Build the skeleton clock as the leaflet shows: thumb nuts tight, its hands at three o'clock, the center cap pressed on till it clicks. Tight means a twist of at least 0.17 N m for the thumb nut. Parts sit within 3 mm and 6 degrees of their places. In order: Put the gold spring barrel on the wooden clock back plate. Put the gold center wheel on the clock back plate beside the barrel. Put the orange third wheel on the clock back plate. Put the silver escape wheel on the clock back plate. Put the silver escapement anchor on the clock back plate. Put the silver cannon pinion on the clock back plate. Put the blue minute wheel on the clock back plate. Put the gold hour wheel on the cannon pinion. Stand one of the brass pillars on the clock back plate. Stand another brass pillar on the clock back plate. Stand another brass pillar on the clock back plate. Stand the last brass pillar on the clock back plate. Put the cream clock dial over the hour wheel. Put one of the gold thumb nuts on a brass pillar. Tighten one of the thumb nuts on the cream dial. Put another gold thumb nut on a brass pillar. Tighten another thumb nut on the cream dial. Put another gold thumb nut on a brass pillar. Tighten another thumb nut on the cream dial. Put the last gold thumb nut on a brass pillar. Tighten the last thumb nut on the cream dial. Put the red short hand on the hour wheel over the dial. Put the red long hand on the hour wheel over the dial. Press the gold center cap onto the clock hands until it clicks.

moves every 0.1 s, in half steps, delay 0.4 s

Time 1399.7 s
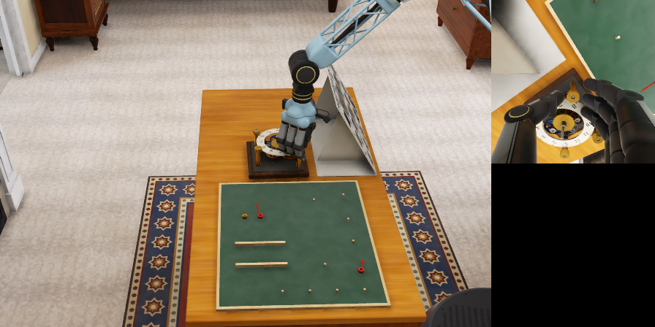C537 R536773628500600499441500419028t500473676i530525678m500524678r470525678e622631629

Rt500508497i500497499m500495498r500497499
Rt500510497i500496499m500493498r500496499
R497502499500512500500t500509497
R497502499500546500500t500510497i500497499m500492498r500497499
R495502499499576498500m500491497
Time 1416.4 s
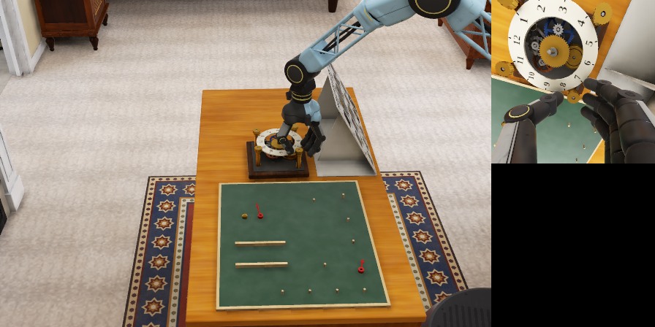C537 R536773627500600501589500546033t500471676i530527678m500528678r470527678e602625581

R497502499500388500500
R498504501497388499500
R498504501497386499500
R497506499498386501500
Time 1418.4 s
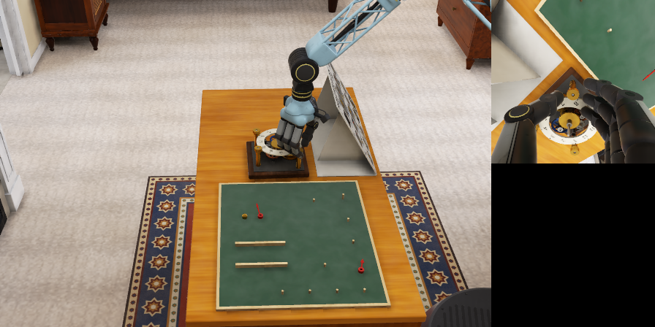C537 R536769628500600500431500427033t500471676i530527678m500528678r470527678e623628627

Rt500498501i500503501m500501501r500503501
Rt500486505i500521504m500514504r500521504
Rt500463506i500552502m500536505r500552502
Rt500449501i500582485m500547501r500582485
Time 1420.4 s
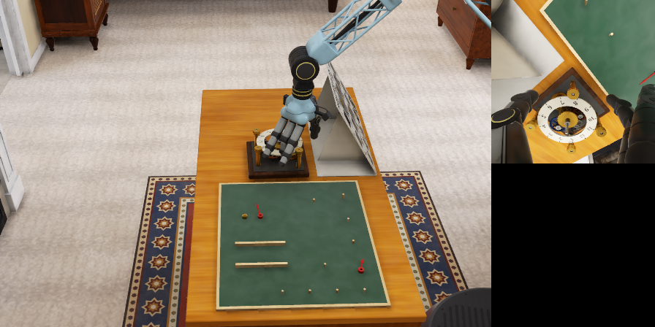C537 R536770628500600499434500425122t500425677i530621660m500570678r470625657e623629627

R497504499t500509500m500489500
R497504499500496500500t500509500m500489500
R498506501500496500500t500509500m500495500
R497504499500496500500t500509500m500496500
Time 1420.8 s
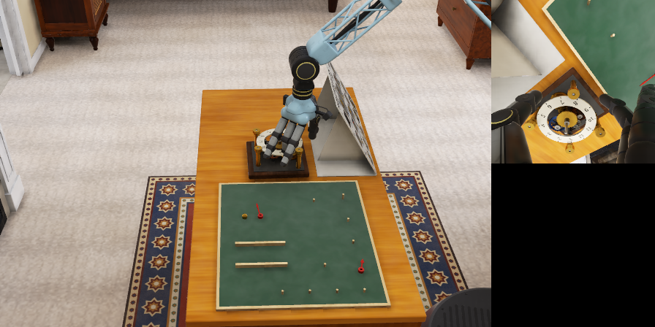C537 R536770628500600499437500422098t500433676i530621660m500555678r470625657e623629628

R497504499500496500500t500509500
R497504499500496500500t500509500
R497504502500496500500t500500499m500496500
R497504502500496500500t500504499i500501499m500486498r500497503
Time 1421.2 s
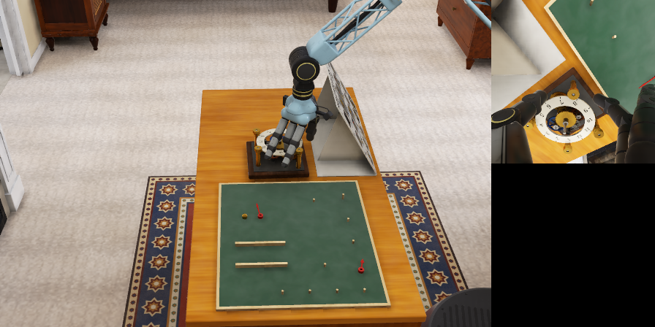C537 R536770628500600500439500421082t500442676i530621660m500547678r470625657e623629628

Rt500502500i500504497m500498500r500499500
R497506499t500506500m500499500
R497506499t500508500m500499501r500502498
R497508499t500510500m500493500
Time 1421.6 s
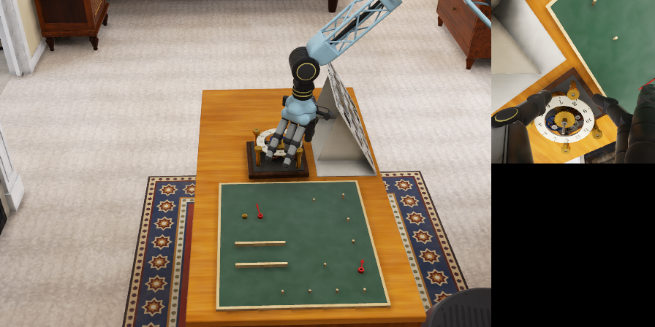C537 R536770628500600500441500419071t500448676i530621661m500542678r470624657e623629628

Rt500512500m500490500
R498506501t500512500m500489500
R498506501t500512500m500495500
R498508501t500505500m500496500
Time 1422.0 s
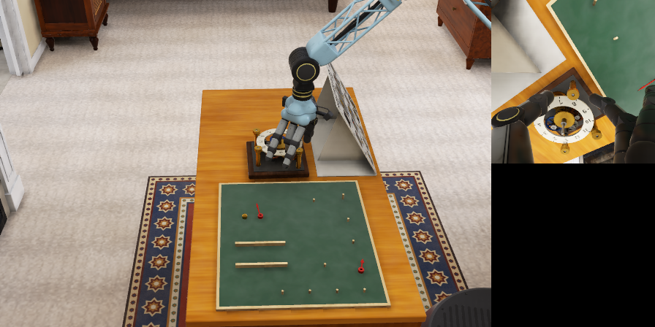C537 R536771628500600500442500419056t500457676i530624657m500536678r470625656e623629628

Rt500505500
Rt500504499i500499501m500493498r500499501
Rt500511497i500494505m500482495r500493506
Rt500501500i500500499m500500501r500500501
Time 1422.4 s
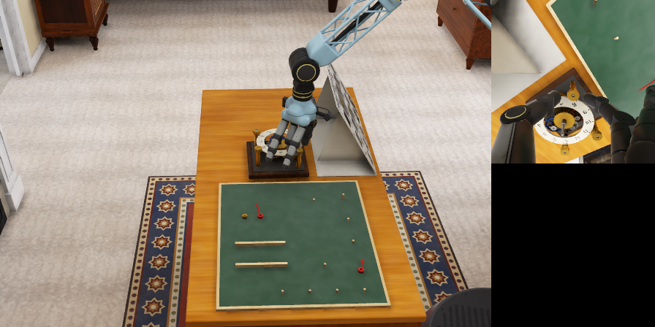C537 R536771628500600500442500419038t500468676i530625657m500529678r470625656e623630629

Rt500499501i500502498
R496506500m500510503
R495510499i500502499
R495516499m500501500
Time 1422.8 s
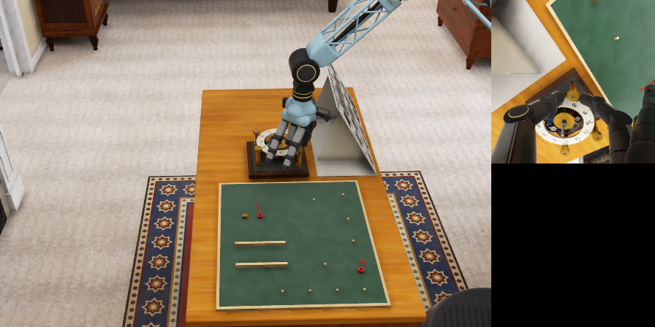C537 R536771628500600500442500419020t500474674i530621660m500517675r470621660e623630629

R496522498
R497518499
hold
hold
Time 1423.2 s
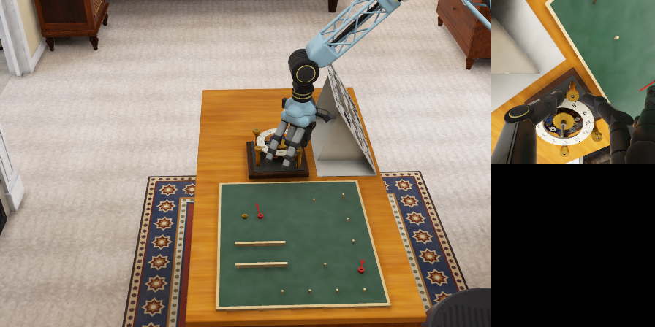C537 R536773627500600500442500419032t500471676i530625656m500527678r470624657e622631629

R498504501t500502500m500497500
Rt500504500m500495500
Rt500504500m500495500
Rt500501500m500495500
Rt500499500m500495500
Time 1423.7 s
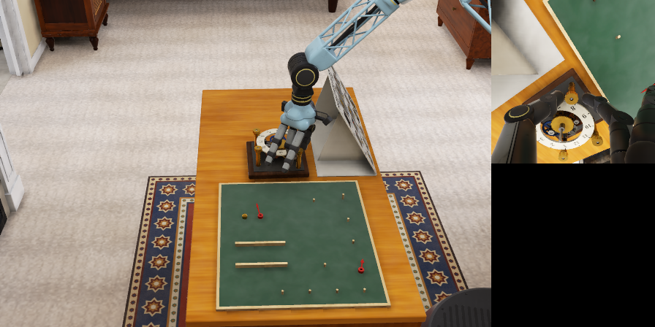C537 R536774627500600500442500419031t500472676i530625657m500526678r470624657e621632629

Rm500495500
Rm500495500
Rt500507498i500499501m500491496r500499501
Rt500514496i500495504m500482492r500493506
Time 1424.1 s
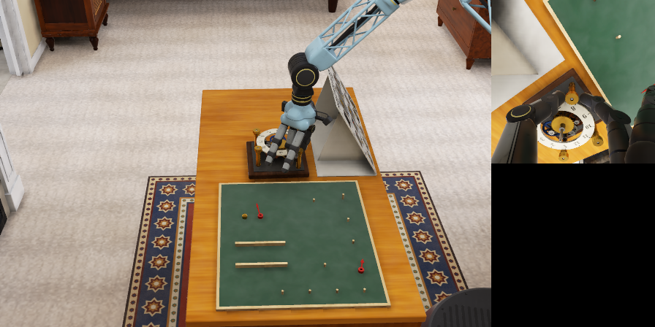C537 R536775627500600500442500419024t500474676i530625657m500521678r470624657e621632629

Rt500517495i500491508m500478490
Rt500516494m500478490r500492506
Rt500516494i500492506m500477490r500492506
Rt500516494i500492506m500476489r500492506
Rt500517494i500492506r500492505
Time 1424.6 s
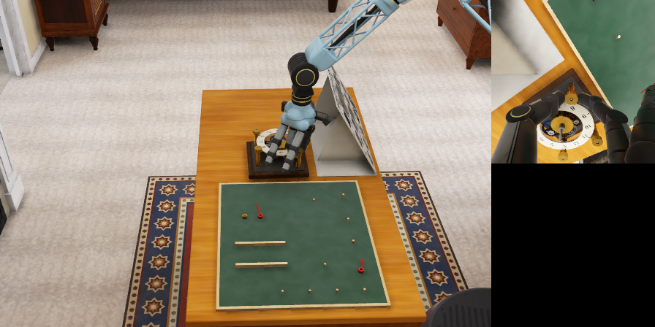C537 R536775627500600500442500419019t500475676i530621660m500517678r470621660e621632629

Ri500492505m500475489r500492505
Ri500496502m500474488r500492505
Rt500518494i500499501r500492505
Rt500519493i500496502m500472487r500492504
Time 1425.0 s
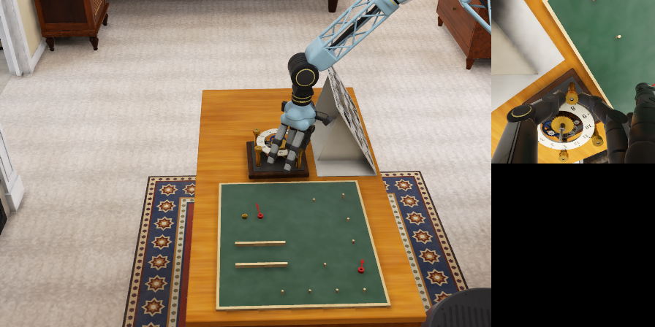C537 R536775627500600500441500419019t500475675i530612667m500517678r470611667e621632629

Rt500521492m500470485
Ri500498501r500496502
R498502501499504498500i500497501r500497501
R498502501499508498500
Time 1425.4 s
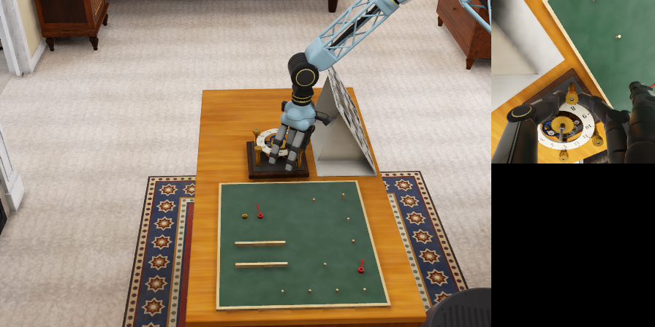C537 R536775627500600500441500419018t500476675i530606671m500517678r470600674e621632629

R498502501500510500500
R498502501500510500500t500520492i500496502
R498502501500512500500i500495502
R498502501500512500500t500519492m500471486r500499500
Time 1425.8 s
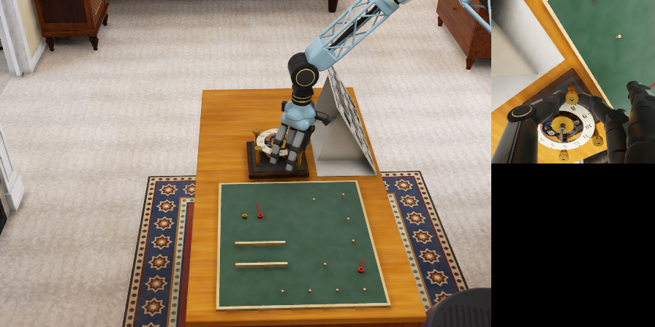C537 R536775627501600499439500421018t500476675i530600674m500517678r470595676e621632629

R498502501502512499500t500513495i500496502m500479491r500498501
R497502499502512499500t500508498i500497501m500486495
R497502499500512500500t500510496i500499500m500483493
R498502501500510500500t500513495m500480491r500501500
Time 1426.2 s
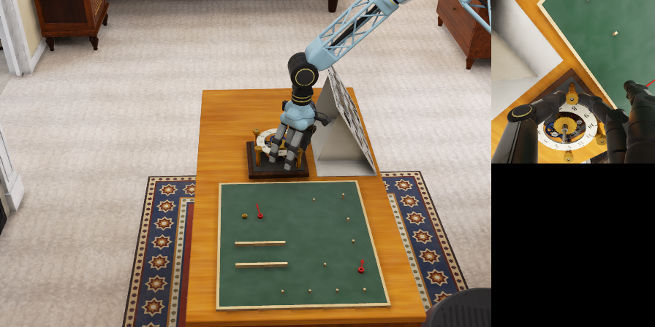C537 R536775627500600499434499425018t500476675i530596676m500517678r470595676e621631628

R498502501500508500500t500516494m500477490
Rt500517494i500501500m500473488
Rt500519493m500471486
Rt500520492m500469485
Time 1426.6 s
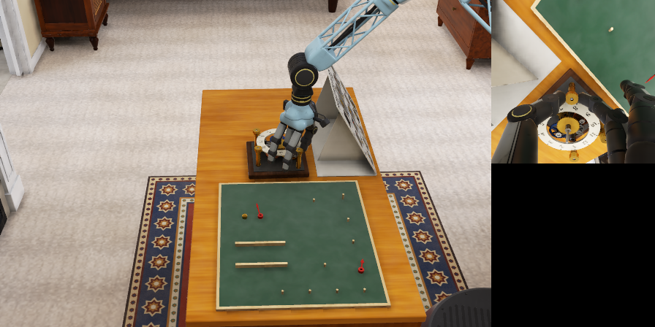C537 R536775627500600499428500430019t500475676i530593677m500517678r470593677e620631626

hold
hold
hold
hold
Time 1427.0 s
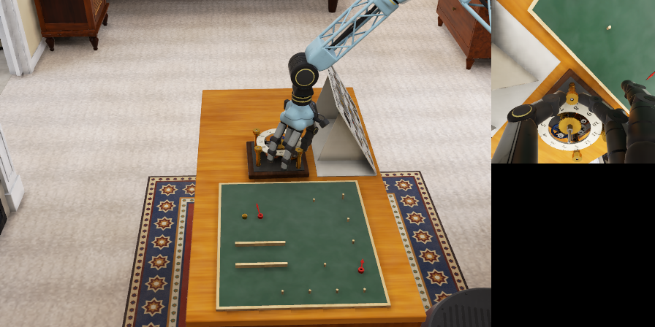C537 R536775627500600499427500432018t500476675i530594677m500517678r470594677e620630626

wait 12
R498502501500506500500
R498502501500510500500
R498502501499512498500
R498502501499514498500
R498502501502514499500
R497502499502514499500
R497502499500514500500
R497502499500514500500
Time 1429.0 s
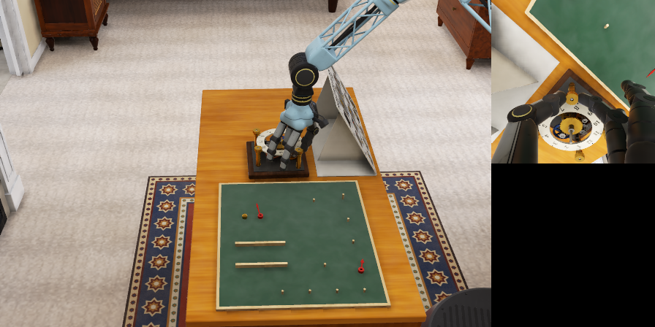C537 R536775627500600499423499437018t500476675i530594677m500517678r470594677e620630626

R498502501500512500500
R498502501500512500500
hold
hold
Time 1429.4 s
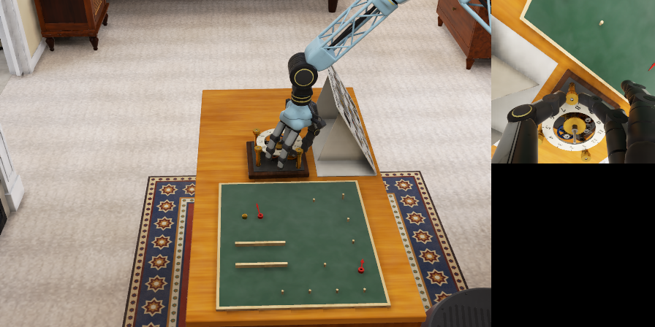C537 R536775627500600499417500444018t500476675i530594677m500517678r470594677e619630624

R498504501502502499500
hold
hold
hold
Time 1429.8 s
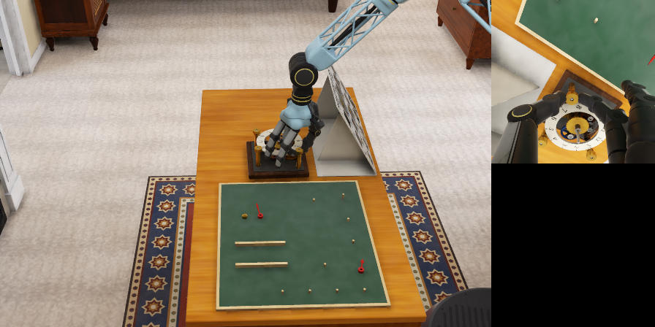C537 R536775627500600499414499449018t500476675i530594677m500517678r470594677e619629624

R498502501
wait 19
Rt500514495m500478490
Rt500504499m500493498
Rt500499500m500500501
Rm500501500
hold
Rt500499500m500500499
R497504499t500497500m500502499
